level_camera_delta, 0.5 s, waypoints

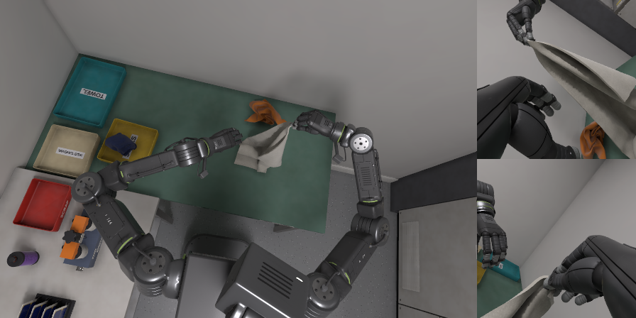R 274 786 369, -59 77 24, -66 -63 40, 0, tips 17 40 105, 14 51 107, 4 38 105, -11 39 102, -24 40 92. L 70 894 343, 28 88 40, -88 40 -27, 50, tips 13 -8 104, 18 -71 105, 3 -71 105, -10 -71 102, -23 -73 92. Base. Camera 1213, 10 95 30, 99 -11 0

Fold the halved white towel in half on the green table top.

R500500500t499523490i503480493m500495497r500501500l500501500 L504588471504524515501t500500500i500500500m500499500r500500500l500500500 B500500500
